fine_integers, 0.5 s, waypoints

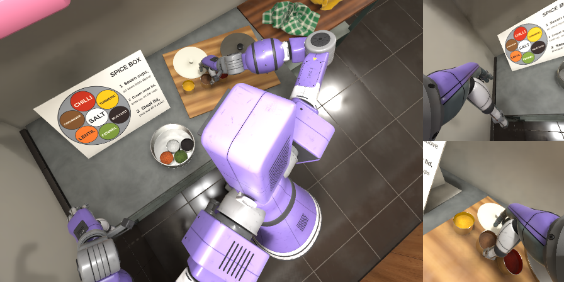R 460 -356 82, 5 14 -99, 94 -34 0, 42, tips 15 8 124, 15 85 126, 6 43 75, -10 41 66. L 391 317 325, 0 0 -100, -100 0 0, 96, tips 15 12 123, 21 -106 124, 4 -106 125, -13 -107 122. Base. Camera 180 131 1060, 9 -24 -97, -84 -54 5
46031,-35554,8190,-24969,-17479,-1952,4150,1505,781,12426,1486,8538,12553,607,4325,7455,-1020,4059,6554,39106,31699,32509,22214,-22215,1,9600,1502,1200,12308,2110,-10567,12423,396,-10620,12530,-1255,-10690,12154,0,0,0

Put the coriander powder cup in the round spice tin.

46000,-35301,4919,-24884,-17579,-1941,4673,1505,485,12426,1486,8931,12553,609,4327,7377,-1026,4099,6541,39106,31699,32507,22216,-22217,0,9600,1502,1200,12308,2110,-10566,12423,396,-10620,12530,-1255,-10690,12154,-4,-1,0
